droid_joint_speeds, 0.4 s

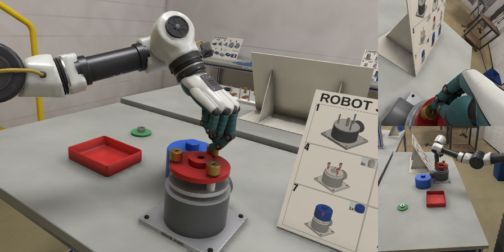R joints 65 30 38 -21 -85 60, 556 -630 162, -1 -3 -100, 5 -100 3, 0, tips 16 54 119, 23 48 124, 5 46 121, -10 41 57, -23 41 52. Torso joints 335. Base. Camera 79 -900 387, 77 54 -33, 60 -80 8

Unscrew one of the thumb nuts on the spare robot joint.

[-0.01, 0.00, 0.02, 0.01, 0.00, 0.00, 1.00, -0.002, -0.031, 0.007, 0.005, 0.027, 0.008, 0.001, 0.027, 0.005, -0.001, 0.002, 0.001, 0.000, 0.002, 0.003, 0.000, 0.000, 0.001, 0.000]
